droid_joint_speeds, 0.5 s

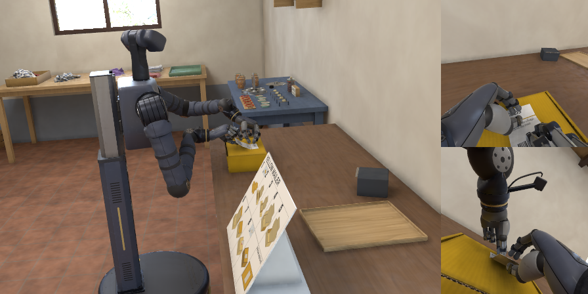R joints 11 1 -65 115 -72 -82 65, 459 26 897, 77 -10 -63, 61 -17 78, 12, tips 15 33 124, 23 60 125, 7 61 125, -10 40 66, -21 39 60. L joints 51 42 -61 113 51 -52 67, 526 29 886, -8 -59 -80, -98 17 -2, 7, tips 15 -34 124, 23 -56 125, 6 -56 125, -10 -40 66, -21 -39 59. Torso joints 631. Base. Camera -21 -1927 1517, 19 93 -31, 97 -22 -6

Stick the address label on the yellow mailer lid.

[0.00, 0.01, 0.00, 0.01, 0.00, 0.00, 0.00, 0.87, 0.000, 0.000, 0.000, 0.000, 0.000, 0.000, 0.000, 0.000, 0.000, 0.000, 0.000, 0.000, 0.000, 0.000, 0.000, -0.01, -0.01, -0.01, 0.00, -0.02, 0.00, 0.01, 0.97, 0.000, -0.002, 0.000, 0.000, -0.001, 0.000, 0.000, -0.001, 0.000, -0.002, 0.000, 0.000, 0.000, 0.000, 0.000, 0.000, 0.000, 0.000, 0.000]
